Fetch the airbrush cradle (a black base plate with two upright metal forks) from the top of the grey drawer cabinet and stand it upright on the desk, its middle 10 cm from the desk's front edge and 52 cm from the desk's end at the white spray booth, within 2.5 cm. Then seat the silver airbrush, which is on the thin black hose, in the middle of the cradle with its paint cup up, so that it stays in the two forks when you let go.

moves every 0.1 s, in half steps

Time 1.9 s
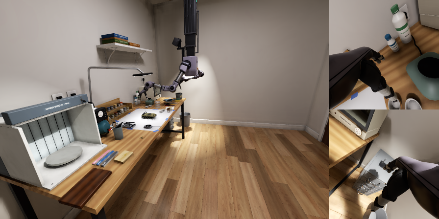C517 R555599873500600500406500533096t515488623i526605624m505606625r484606622l460602603e659539875 L420599715500600500595500467096t515512623i526395624m505394625r484394622l460398603e521569698

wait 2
Rr501490501l500498501
Rr504458494l505476507
Rr505437467l511447495
Rr503451447l512441467
Rr501480455l507464454
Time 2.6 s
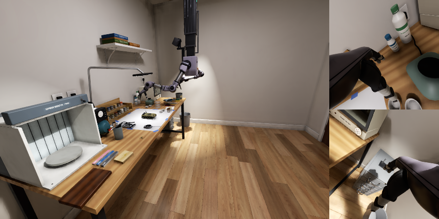C517 R555599873500600500406500533096t515488623i526605624m505606625r489542589l472546596e659539875 L420599716500600500595500467096t515512623i526395624m505394625r484394622l460398603e521569698

Rl501491467
Rr500500493l499502486
Rr500500498l500501494
R501512520505498495500t500504501i500497501m500496500 L501492504500502502500
R500532551513492487500t500507501i499493501m500493500 L500480510501504506500
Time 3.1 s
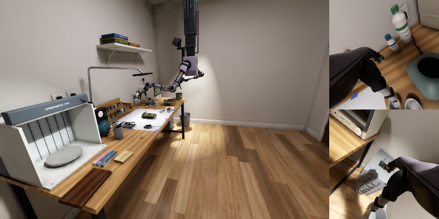C517 R555600874501600501405501533096t515489623i526605625m505605625r489540566l473538560e658539876 L420599716500600500594500467096t515512623i526395624m505394625r484394622l460398603e521569698

R498548580520488479500t500509501i499490501m500490500 L502470516500504510500
R498554589521486475500t500510500i499490500m500490500 L502466518501504512500
R500550590518486473500t500510500i499491500m500489500 L506462519503506512500
R501548592516484472500t500510500i499491500m500489500 L507458521503508512500
R498544589512480471500i499490500m500489500 L507458523503508512500
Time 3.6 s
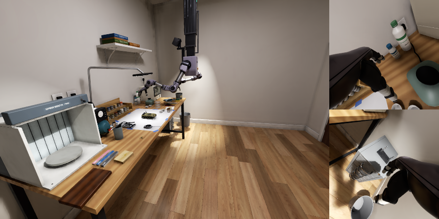C517 R556613897522596518404518522069t515504624i524588626m505588625r489540566l473537560e649548877 L421589720490599502592510463096t515512623i526395624m505394625r484394622l460398603e523570697

R497542583508478472500t500506500i500497500m500495500 L509458522503506512500
R494538579502476473500t500505500i500497500m500497500 L511456520503506512500
R492534572499474476500t500501500i500500499 L513458520501506512500
R488530562495472477500t500508500i500495499m500495499r500500498l500500499 L513460522501508512500
R483526551490470482500t500501500i500499500m500499500r500500499l500501500 L513460522503508512500
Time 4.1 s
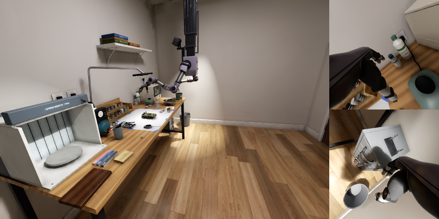C517 R555622916539589525408540501055t515512624i524582625m505581625r489540566l473537559e633558878 L423579726479598504588521457096t515512623i526395624m505394625r484394622l460398603e526571697

R478520540487468487500t500506500i500497500m500498500l500500499 L514464517503506512500
R475516534483466489500t500498500i500501500m500502500r500500501l500500501 L514466515502506510500
R471510525482466494500 L511476512501504506500
R465506518482468500500
R464504512481468504500
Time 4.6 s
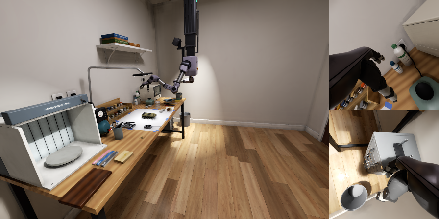C517 R548626924538590523416544469054t515513624i524581625m505581625r489540566l473538560e616562880 L426571729472596506585527454096t515512623i526395624m505394625r484394622l460398603e527572697

R463502509481468506500
R472500502487476505500
R485500499
R498500500
hold
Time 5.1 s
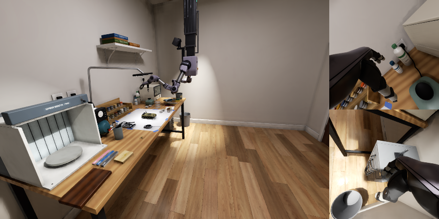C517 R542627925532593520421537451054t515512624i524581625m505582625r489540566l473538560e607563881 L426572729472596506585527454096t515512623i526395624m505394625r484394622l460398603e527572696

hold
hold
B500499501
B498496507
B495491519
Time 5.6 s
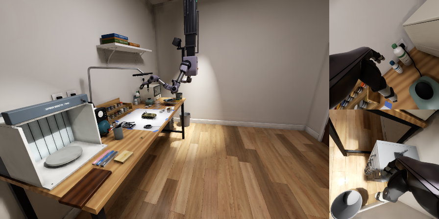C517 R542626925532593520421537451054t515512624i524581625m505582625r489540566l473538560e607563882 L426572729472596506585527455096t515512623i526395624m505394625r484394622l460398603e528572696

B491484532
R502500500 B488476545
B486470556
B484465565
L500500500500500502500 B482462572
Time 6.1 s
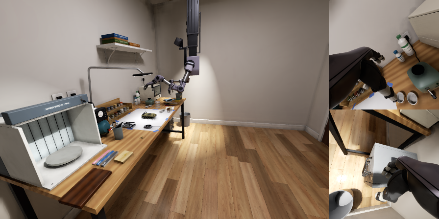C517 R526626924528593525430538439054t515512624i524581625m505582625r489540566l473538560e598563892 L444572712472596501591527469096t515512623i526395624m505394625r484394622l460398603e550572696

L500500500 B481458578
B481456582
B481456582
B481458579
B482460575
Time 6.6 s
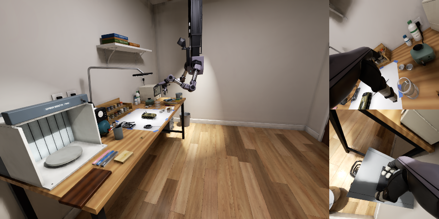C517 R500626917520593532450538422054t515512624i524581625m505582625r489540566l473538560e577563906 L481572690471596494596528496096t515512623i526395624m505394625r484394622l460398603e587572705

B483463570
B485468562
B487473552
B490479540
B493485529
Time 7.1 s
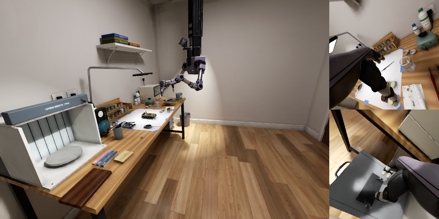C517 R482626907513593535468538413054t515512624i524581625m505582625r489540566l473538560e561563913 L511572682473596488595528516096t515512623i526395624m505394625r484394622l460398603e612572718

B496493515
hold
hold
hold
hold
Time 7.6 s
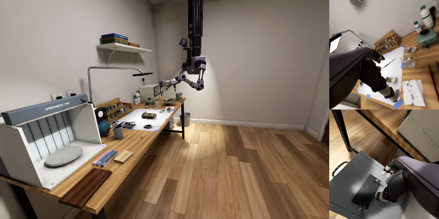C517 R480626906512593535470538412054t515512624i524581625m505582625r489540566l473538560e559563913 L515572681474596487594528518096t515512623i526395624m505394625r484394622l460398603e614572719

hold
hold
R498516498t500502500i500498500m500498500
R497534497t500505500i500495500m500496500
R494558493t500505500m500496500
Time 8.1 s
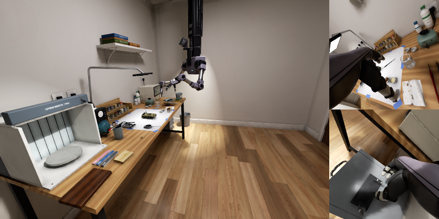C517 R480631905512593535470537412048t515515624i523578625m505579625r489540566l473538560e558564911 L515572681474596487594528518096t515512623i526395624m505394625r484394622l460398603e614572720

R494574493t500505500i500495500m500496500
R495578495500502500500i500499500m500499500l500500499
R497570497t501514498i499493500m500494499r500500498l500500498
R500556498t500501500i500499500m500498500r500500501l500500499
R500544500t500507499i500496500m500496500r500500499
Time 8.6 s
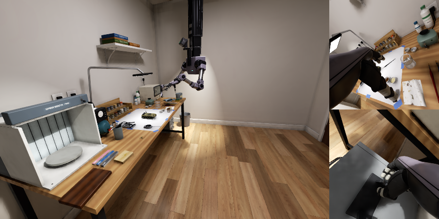C517 R479648905513593535469537413034t516524624i523573625m505574625r489540566l473538559e553568900 L515572681474596487594528518096t515512623i526395624m505394625r484394622l460398603e614572720

R500524500t499494501i500502500m500501501r500500501l500500501
hold
hold
hold
Rt500503500i500499500m500498500
Rt500506500i500496500m500495500
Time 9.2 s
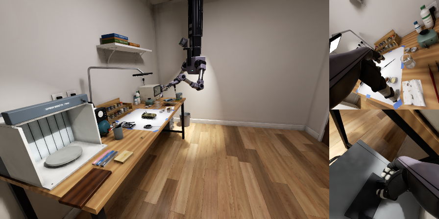C517 R479650905513593535469537413037t515521625i523573625m505573625r489540566l473538560e552568898 L515572681474596487594528518096t515512623i526395624m505394625r484394622l460398603e614572720

Rt500506500m500495500
Rt500505500i500496500m500495500
Rt500505500i500496500m500495500
Rt500505500i500496500m500495500
Rt500505500i500496500m500495500
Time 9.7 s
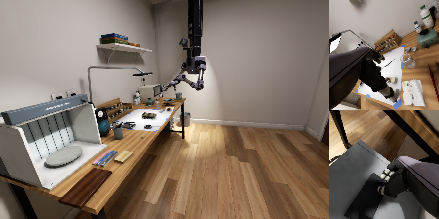C517 R479650905513593535469537413021t515530625i522567625m505564625r489540566l473538560e552568898 L515572681474596487594528518096t515512623i526395624m505394625r484394622l460398603e614572720

Rt500504500i500496500m500495500
Rt500505500i500496500m500495500
Rt500505500i500496500m500495500
Rt500505500i500496500m500499500
Rt500505500i500496500m500500499
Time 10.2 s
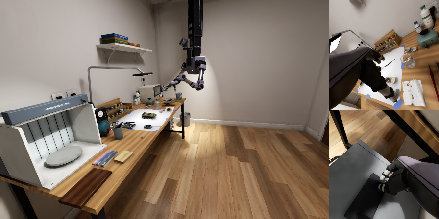C517 R479650905513593535469537413009t515536625i522561625m505560626r489540566l473538560e552568898 L515572681474596487594528518096t515512623i526395624m505394625r484394622l460398603e614572720

Rt500500499i500495500
Rt501507497i500497499m500495498
Rt503523491i499489496m500487495r500500498l500500498
Rt505536481i499483492m500482491r500500497
R500498500t505532484i499485493m500484492r500500497l500500497
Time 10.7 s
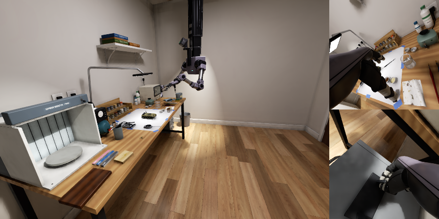C517 R479650905512593535469537412004t514540624i521558625m505559625r489540564l473538558e552568898 L515572681474596487594528518096t515512623i526395624m505394625r484394622l460398603e614572720

R500488500i499484493m500483492r500500497
R500474500t504527487i499487495m500485493r500500497l500500498
R498456502t505531484i499484493m500483491r500500497l500500498
R498442502t506534481i499482492m500481490r500500497l500500498
R508424492t506538478i498480491m500479489r500501497l500501498
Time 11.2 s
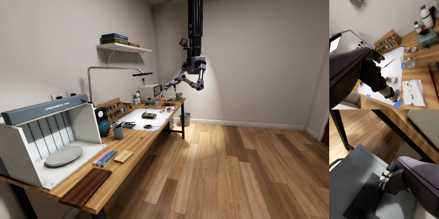C517 R480641904512593535469537412004t515540623i521559625m505559625r489540559l473538554e555567903 L515572681474596487594528518096t515512623i526395624m505394625r484394622l460398603e614572720

R522418479l500501498
R542420460500500500500r500501498l500501498
R557430446498500498500t507537478m500479488r500501498l500501498
R567436435498500498500
R569438433498500498500
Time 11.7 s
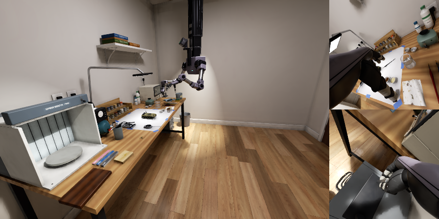C517 R492623892511594533469535412003t514541623i521559625m505559625r488542556l472539551e568565916 L515572681474596487594528518096t515512623i526395624m505394625r484394622l460398603e614572720

R571442432496500501500
R571444432
R571446434498502498500
R569444433498502498500
R564448438498500498500
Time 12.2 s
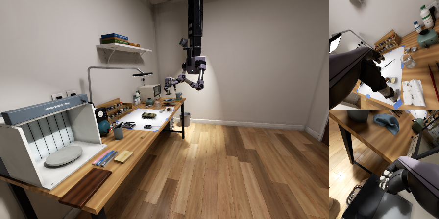C517 R510609875510595530468532411003t514541623i521559625m505559625r488542556l472539551e579563922 L515572681474596487594528518096t515512623i526395624m505394625r484394622l460398603e614572720

R553456447498500498500
R540468460
R527476473
R512488489500502500500
hold
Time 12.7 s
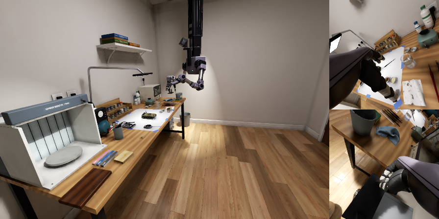C517 R518603867510595529467530410003t514541623i521559625m505559625r488542556l472539551e585567918 L515572681474596487594528518096t515512623i526395624m505394625r484394622l460398603e614572720

hold
hold
R500496500
R500488500e497496495 L500492500e500492500
R500474500e497480495 L500478500e500476500
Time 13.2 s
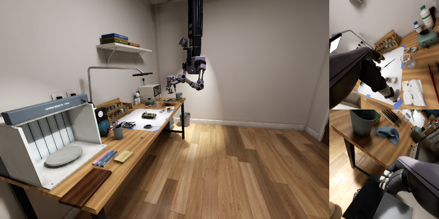C517 R518602867510595528468530410003t514541623i521559625m505559625r488542556l472539551e585566918 L515571681474596487594528518096t515512623i526395624m505394625r484394622l460398603e614572720

R498456500504500499500e495464497 L498460500e500462500
R498444500e492454502 L498448500e497454497
R498444500e493452504 L498448500e497454497
R498448500e495454503 L500450500e498454498
R500456500e498458498 L500456500e500456500
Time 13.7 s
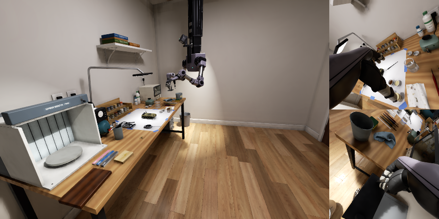C517 R518590867510595529468531411003t514541623i521559625m505559625r488542556l472539551e583555919 L515558681474596487594528518096t515512623i526395624m505394625r484394622l460398603e614561719

R500458500e499460496 L500460500e500458502
R500456500e500458498 L500460500e500458500
R500456500t507536479i498480491r500501500l500501499e498460498 L500460502e500458502
R500458500e499462496 L498462502e500460502
R500470500e505468487 L500472500e503462505
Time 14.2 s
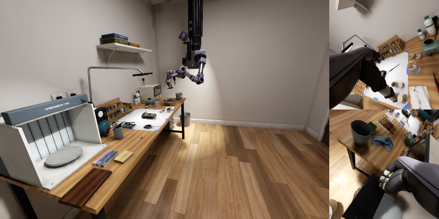C517 R518580867510595529468531411003t515540623i521559625m505559625r488543556l472540550e584545919 L515548681474596487594528518096t515512623i526395624m505394625r484394622l460398603e614551719

R498482500e507482486 L500484500e505474505
hold
hold
hold
hold
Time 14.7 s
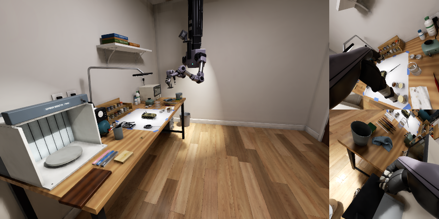C517 R518579867510595529468531411003t515540623i521558625m505559625r488543556l472540550e585543917 L515547681474596487594528518096t515512623i526395624m505394625r484394622l460398603e614547720

hold
R500496500 B501503500
B502508500
B504515500
B505521500
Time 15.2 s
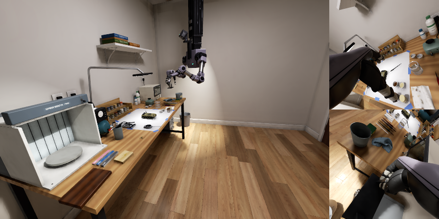C517 R518579863510595529468531411003t515540623i521558625m505559625r488543556l472540550e585543914 L515547677474596487594528518096t515512623i526395624m505394625r484394622l460398603e615547717

L500500498 B507527500
B508533500
B509539501
B510545501
B512550501
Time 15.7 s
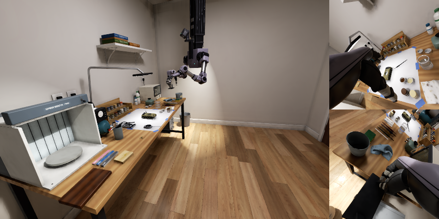C517 R521579844510595529468531411003t515540623i521558625m505559625r488543556l472540550e587543896 L518547657474596487594528519096t515512623i526395624m505394625r484394622l460398603e617547699

B513554500
B514557500
B515562501
B516565501
B516568501
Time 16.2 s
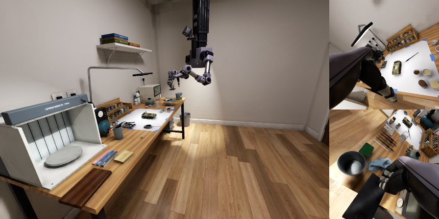C517 R524579812510595529468531411003t515540623i521558625m505559625r488543556l472540550e590543865 L522547625474596487594528519096t515512623i526395624m505394625r484394622l460398603e621547668

B517571501
B517573501
B518576501
B518576501
B518576501
